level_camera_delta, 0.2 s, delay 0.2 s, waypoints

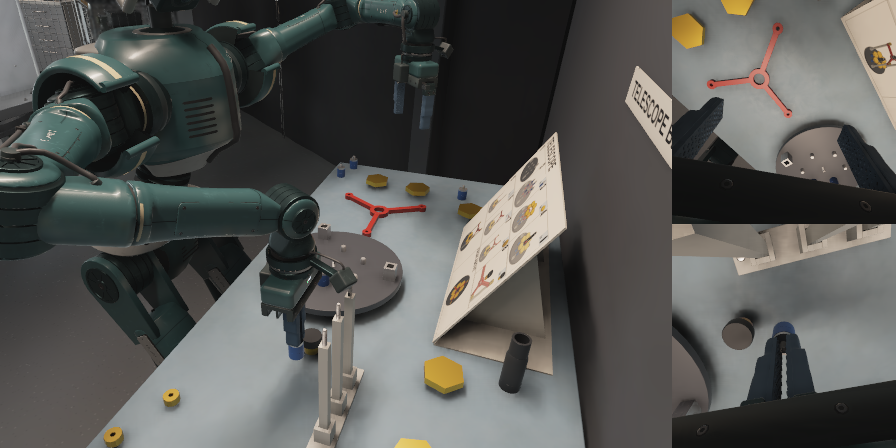R -56 501 537, 0 100 -2, -33 -2 -95, 7. L 171 314 1036, 0 100 0, 36 0 -93, 110. Base. Camera 1382, 1 50 87, 100 -1 0

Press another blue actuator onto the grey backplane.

R528468576500500500493 L501500500 B500500500
